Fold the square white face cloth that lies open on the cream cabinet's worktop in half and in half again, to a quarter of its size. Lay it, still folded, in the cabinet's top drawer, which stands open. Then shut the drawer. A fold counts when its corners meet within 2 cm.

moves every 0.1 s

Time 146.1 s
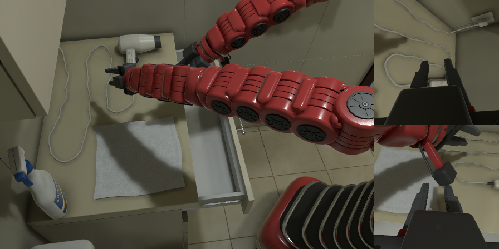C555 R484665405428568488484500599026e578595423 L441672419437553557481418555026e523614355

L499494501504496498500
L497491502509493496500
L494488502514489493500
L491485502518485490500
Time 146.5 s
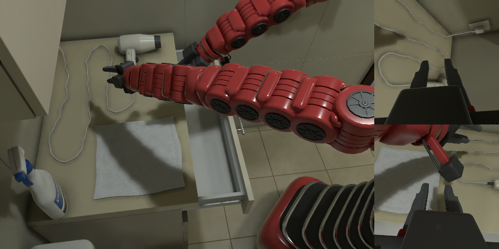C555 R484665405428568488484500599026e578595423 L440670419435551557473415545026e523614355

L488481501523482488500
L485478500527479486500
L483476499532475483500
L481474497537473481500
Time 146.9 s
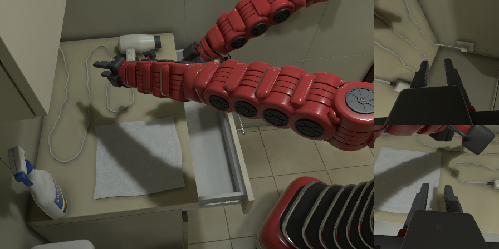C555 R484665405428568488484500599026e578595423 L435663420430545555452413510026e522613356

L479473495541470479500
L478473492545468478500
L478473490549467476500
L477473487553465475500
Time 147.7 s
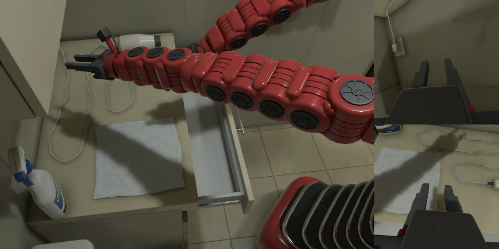C555 R484665405428568488484500599026e578595423 L420649411413531538460500408026e521611360

L484486475567462475500e497495511
L486491474568461475500
L490496475568461476500
L493500475568460477500e498496514
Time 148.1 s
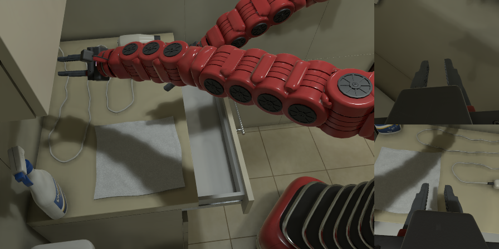C555 R484665405428568488484500599026e578595423 L415647403408533524506570429026e520609363

L498505477567460478500e497497513
L502509480566460479500e498494514
L505513482564460480500e498494514
L508514486561461482500e498494514
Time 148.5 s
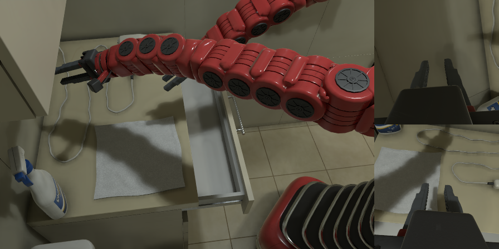C555 R484665405428568488484500599026e578595423 L415650397409541511541591502026e519608366

L511517488558462483500e499494512
L513517492555463484500e498497511
L515518495551464485500e498496512
Re498502502 L517517498546466485500e498495510
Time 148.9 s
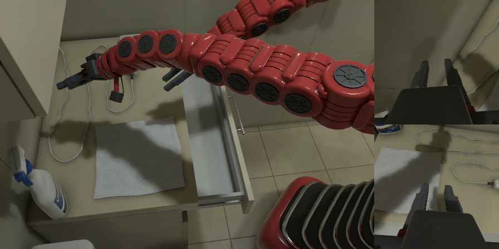C555 R484665405428568488484500599026e578595423 L418657394415552503540562567026e519607369

L518516501542469487500e498495509
L518515502537471488500e498494510
L517514503533474489500e497495508
L515511505528477490500e498494510
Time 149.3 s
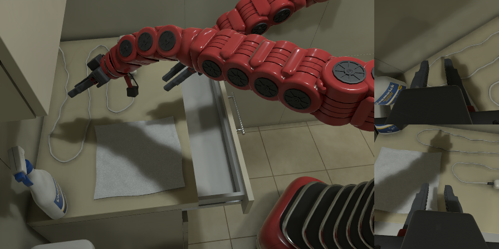C555 R484665405428568488484500599026e578595423 L423662395421562501520524595026e519605371

L514509504523481491500e498495507
L512507504518484493500e498498507
Re498503501 L510505502514488495500e499497504
L508503502509492497500e499499504
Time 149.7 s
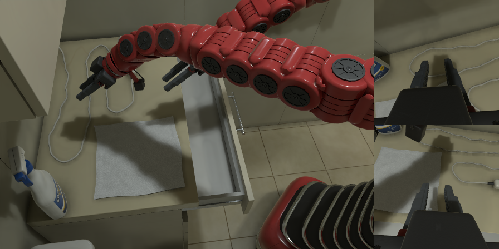C555 R484665405428568488484500599026e578595423 L426665396426567501504503600026e519605372

L505500502505496498500e500499504
Le499500504
hold
hold
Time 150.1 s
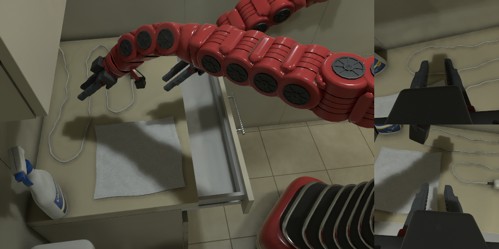C555 R484665405428568488484500599026e578595423 L426665397427568501501500600026e519604372

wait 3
L503498499
L503498498
hold
hold
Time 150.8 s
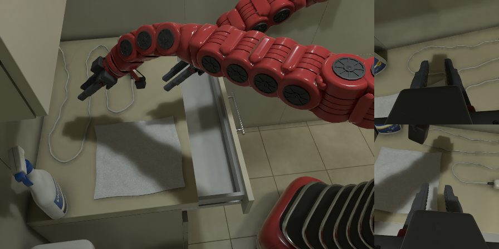C555 R484665405428568488484500599026e578595423 L426665396427568501501500600026e519604372

hold
hold
R502500500 L502501500
R502506500e498510502 L502506500e499509502
R501514500e497518501 L503514500e499517502
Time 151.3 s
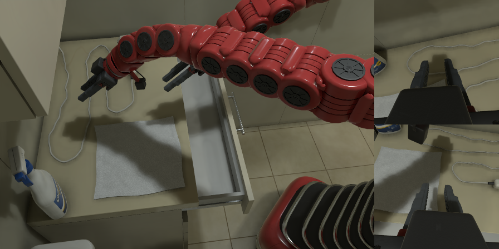C555 R484666405428568488484500599026e578595423 L426666396427568501501500600026e519605372

R501523500e498526501 L503522500e499525502
R501530500e497531501 L502529500e499531502
R502531500e497532501 L501531500e499533503
R502528500e498530501 L502528500e499531503
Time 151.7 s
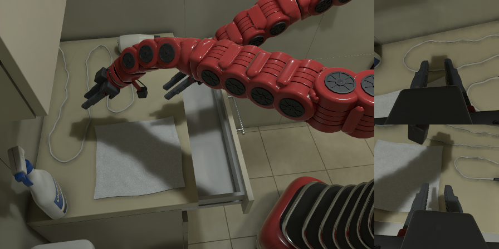C555 R484675405428568488484500599026e577604423 L426675396427569501501500600026e519613372

R502524500e498527501 L502524500e500527503
R502521500e498524501 L502520499e499523501
R501522500e498526501 L502522499e498524502
R501524500e499528501 L502524499e499526502
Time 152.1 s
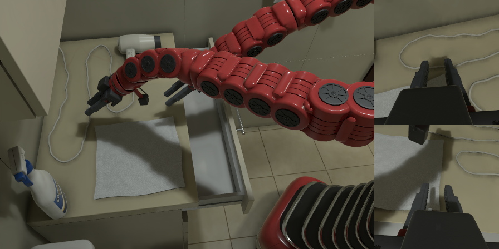C555 R484683405428568488484500599026e577611422 L426684396427568501501500600026e519621372

R501526500e498530502 L502526500e499528502
R502525500e499528502 L502524500e499526502
R502522501e498526502 L502521500e499524502
R502521500e498525502 L502521499e499523501
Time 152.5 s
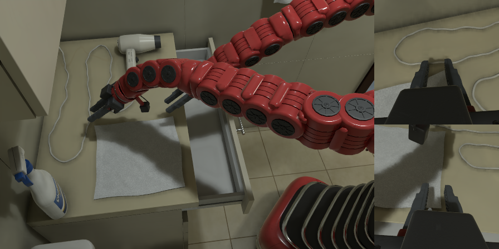C555 R484691405428568488484500599026e577620422 L426691396427568501501500600026e519630372

R501520500e498524502 L502519499e499522501
R501520500e498523501 L502519499e499521501
R501520500e498525501 L502520500e499522502
R502520500e500525502 L502520500e499523501
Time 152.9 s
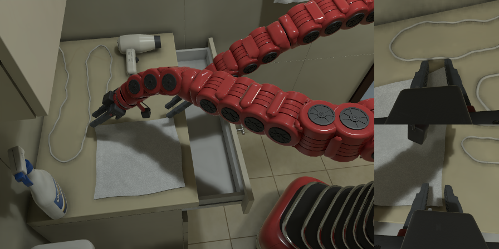C555 R484699405428568488484500599026e577627422 L426699396427568501501500600026e519636372

R502516500e501524503 L502516500e498520501
R501510500e500517502 L502509500e499513501
Re499510502 Le499506501
hold
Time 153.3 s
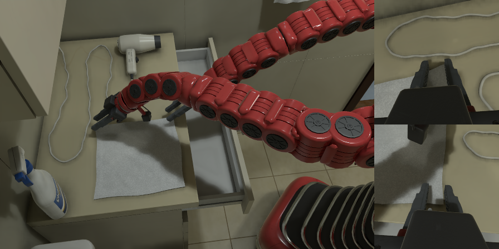C555 R484702405428568488484500599026e578632423 L426702396427568501501500600026e519641372

hold
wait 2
R501505500 L502505500
R501511500 L503511500
R501515501500499500500 L503515500
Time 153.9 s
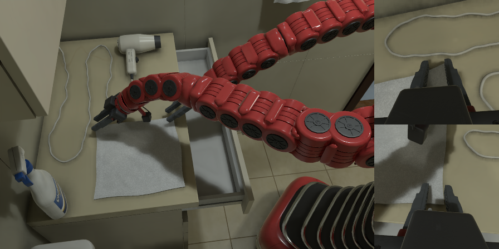C555 R484704405428568488484500599026e577633423 L427704396427568501501500600026e519643372

R501514501 L503514500
R502512502 L502512499500499501500
R502511500 L503510499
L504507499
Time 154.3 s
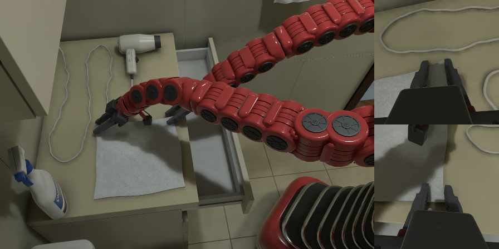C555 R484708405428568488483500599026e576636423 L427708396427568501501500600026e520647373

L503504499
hold
hold
hold
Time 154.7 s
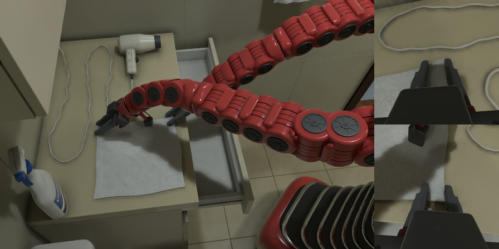C555 R484709405428568488483500599026e576636422 L427709396427568501501500600026e520649373

R501500500499500500490 L502499500500500500490
R501500500499500500490 L502499500500500500490
R501500500500500500490 L502499500500500500490
L502499499500500500492
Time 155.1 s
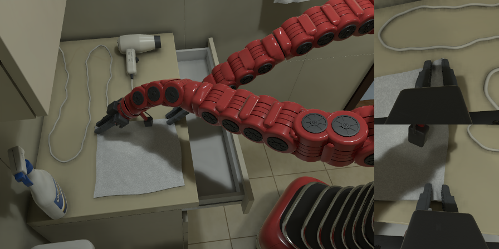C555 R484709405428568487483500599016e576637423 L427709396427568501501500600016e520649373

R502499500500500499492 L502499499500500500492
R502499500500500499492 L502499499500500500492
R502499501500500500495 L502499500500500500493
R501500501500500500500
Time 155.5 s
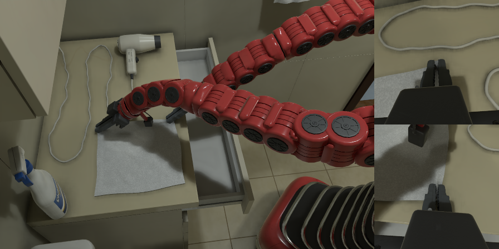C555 R484709405428568487483500599003e576637423 L427709396427568500501500600005e520649373

hold
hold
hold
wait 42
R501499500e500505502
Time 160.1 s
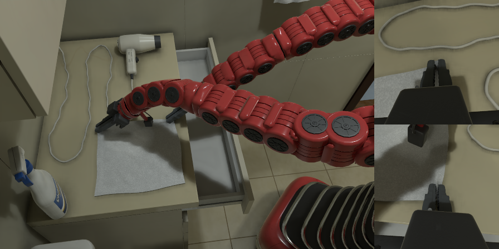C555 R484709405428568487483500599003e576637423 L427709396427568501501500600005e520649373

Re504510505
Re505515506
Re507520506 Le499499502
Re507523505 Le499500502
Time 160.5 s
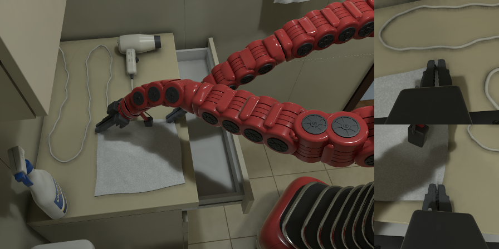C555 R484709405428569487483500599003e577640424 L427709396427568500501500600005e520649373

Re508525504 Le499500502
Re508527502
Re508525499
Re508525496
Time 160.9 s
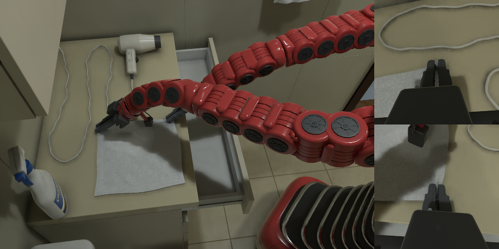C555 R484709405428569487483500599003e580647425 L427709396427568500501500600005e520649373

R501499500e507524493
Re506525490
Re505524488
Re503523486
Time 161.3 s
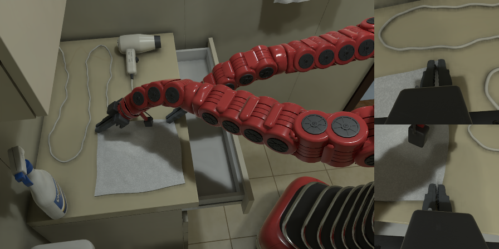C555 R484709405428569487483501598003e582654423 L427709396427568500501500600005e520649373

Re503521485
Re502519484
Re500517485 L501498500
R501490497 L502490496500500499500e495486497
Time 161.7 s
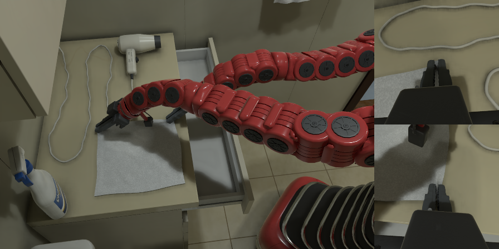C555 R484709405428568487483501598003e583660418 L427709396427568501501500600005e520649373

R502477492e500505476 L502477492500500498500e495474491
R503464483e500501466 L504463482500499497500e494459481
R506455473e498499457 L506455472501497495500
R507455463 L508455461501496493500
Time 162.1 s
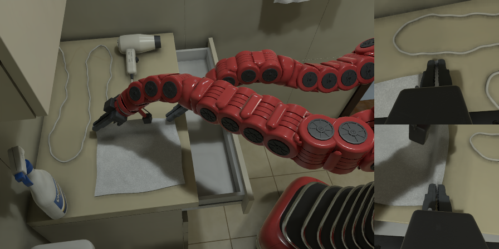C555 R485701401428568486482501598003e584661409 L428701392428570500500500600005e519640368

R508458455 L508458454500495492500e496462466
R508465450 L509467448500495490500
R509473444e501491457 L510476445500495489500e497488462
R509485443 L509488442501494489500
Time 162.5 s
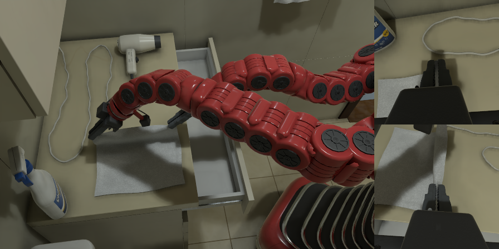C555 R487690386428568487483501599003e584658395 L430690377435576496494500600005e519629357

R509498441 L509498442501494490500
R510513443 L510514442501494490500
R509524446 L509524446501494490500
R509532454 L508532453501495491500
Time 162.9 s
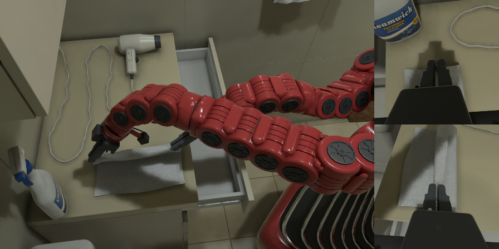C555 R490693366428569488483500599003e587659383 L433694357445583493487499599005e518629346

R507535461 L507536462500496493500e491509483
R506533472e504512492 L506534473500497495500e491506489
R505528481e503516493 L505529480
R504519488e503513496 L504519489500499498500
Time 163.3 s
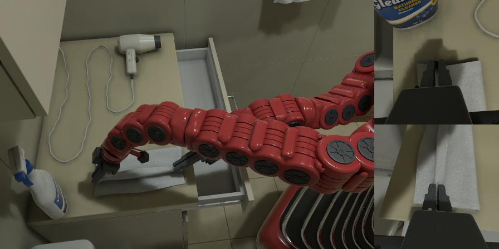C555 R492704357428569488483500599003e589664378 L434705348450586492484500599005e516632341

Re500509498 L503510494
R501502499
R501500500 L502500500
hold
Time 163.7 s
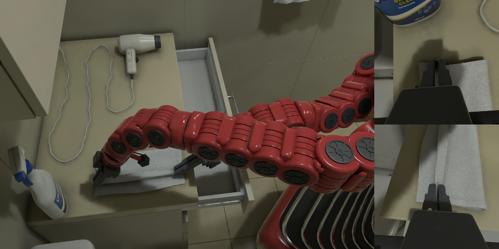C555 R492706356428568487483500599003e589666378 L434707347451587492484500599005e515633340

hold
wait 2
R502497501
R502496501 L501498500
hold
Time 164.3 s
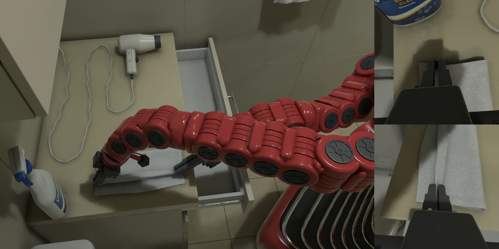C555 R492706356428568487483500599003e590666378 L434707347451587492484500599005e515633340

hold
hold
R502499500500500500523 L501498500500500500521
hold
hold
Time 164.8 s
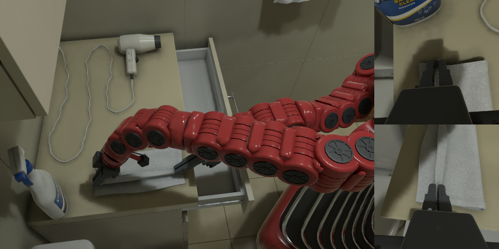C555 R492705356428568487483500599008e590666377 L434707347451587492484500599014e515633340

hold
hold
R501497499 L502497499
R501494498 L502495498
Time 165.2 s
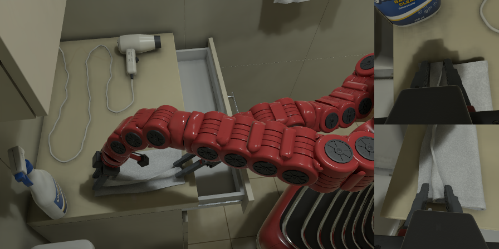C555 R492705356428568487483500599026e590666377 L434707347451587492484500599026e515633340

R501490497 L502490497
R502486497 L502486497
R503479501500501500500 L504480499500498500500
R504471507500501499500 L508475501500495500500
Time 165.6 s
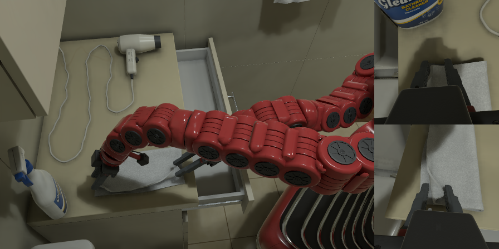C555 R492701356428568488484500599026e590664377 L435703347451587491483500599026e515631339

R506469522500503497500 L514475503500490500500
R509472541500505494500 L521479504500484501500
R512478559499508491500 L527486506500479501500
R514484569499509490500 L530491507500476500500
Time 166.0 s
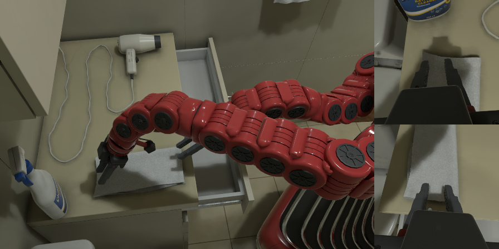C555 R495693368432573491489502599026e589660379 L441697348452586483467500594026e519627341

R515486573499510489500 L530494507500475500500
R516488573500510489500 L531496507500475500500
R516487574500510489500 L530496506500475500500e507499522
R516487573500510489500 L531497506500475500500
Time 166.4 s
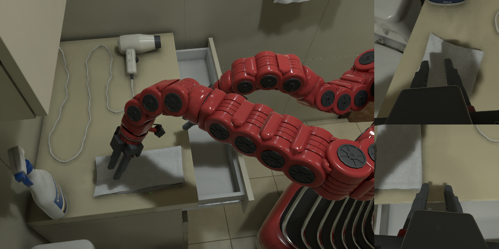C555 R499689391439580497499503600026e586656387 L450696350458586472443499582026e523627347

R517488573499510488500 L530496507500475500500
R517487573499510488500 L531497507500474499500
R516486575499510488500 L531497507500474499500
R517486574499510488500e487471560 L531497506499474499500
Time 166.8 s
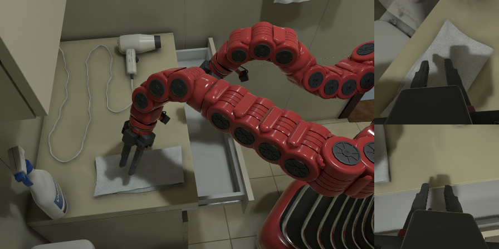C555 R503686414449586502510503599026e581651401 L459696352468587462423499564026e525628354

R517487573499510488500e492466566 L531497506499474500500
R517486573499509489500e496464571 L531497507499474500500
R517485573499509489500e498462576 L532498508500474500500e498499522
R518487571499509489500e500459578 L532498508500475499500e496494520
